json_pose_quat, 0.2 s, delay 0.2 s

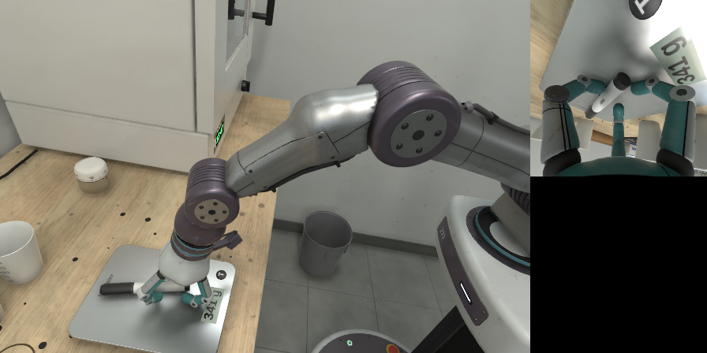R 583 119 22, 27 6 -96, -28 96 -2, 35, tips 0 -25 111, 20 12 110, -21 12 111. Camera 454 388 509, 3 -78 -63, -99 -13 12
{"arm": {"position": [0.583, 0.119, 0.022], "rotation": [0.137, -0.140, 0.981, 0.010], "gripper": 0.035, "thumb": [0.000, -0.025, 0.111], "index": [0.020, 0.012, 0.110], "middle": [-0.021, 0.012, 0.111]}}

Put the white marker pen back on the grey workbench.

{"arm": {"position": [0.583, 0.119, 0.020], "gripper": 0.021, "thumb": [0.000, -0.015, 0.111], "index": [0.012, 0.008, 0.112], "middle": [-0.016, 0.009, 0.111]}}
